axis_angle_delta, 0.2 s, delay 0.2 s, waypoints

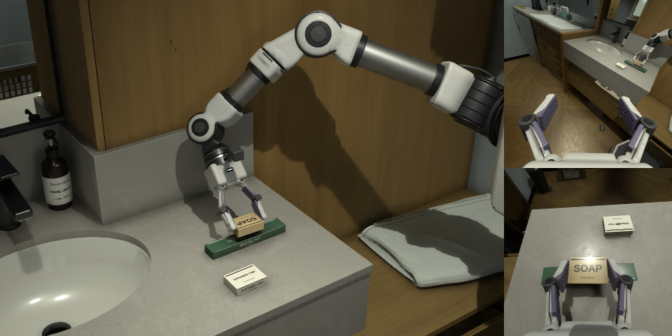R 570 -404 915, 1 74 -67, 100 -2 0, 61. L 542 275 1082, 58 -74 -34, -75 -65 13, 96. Camera 1268 684 1764, -48 -73 -49, -83 55 -1

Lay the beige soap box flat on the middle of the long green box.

right position: 0.0 0.0 -1.5; rotation: 0.01 0.04 1.00 2.7; gripper: 5.0
left position: 0.0 0.0 0.0
